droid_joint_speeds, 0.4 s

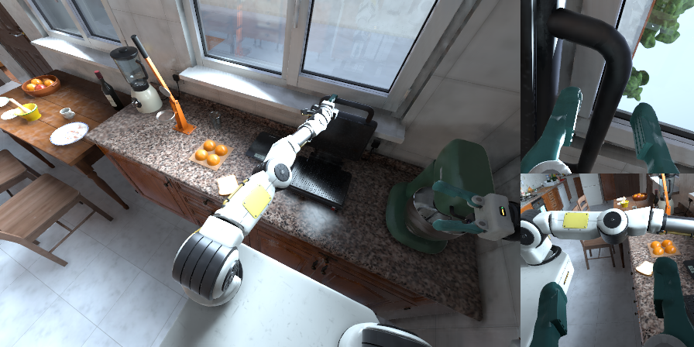R joints 82 117 128 115 150 -85 -51, 346 -193 538, -6 99 -12, 99 7 10, 72. L joints 2 91 51 17 1 -7 38, 835 109 370, 99 -9 -12, 12 0 99, 42. Torso joints 909. Camera 11 32 903, 54 27 -80, 45 -89 0

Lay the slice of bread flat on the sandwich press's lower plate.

[0.00, 0.00, 0.00, 0.00, 0.00, 0.00, 0.00, 0.00, 0.59, -0.47, 0.04, 1.40, -0.04, -0.65, 0.04, 0.42, 0.000]
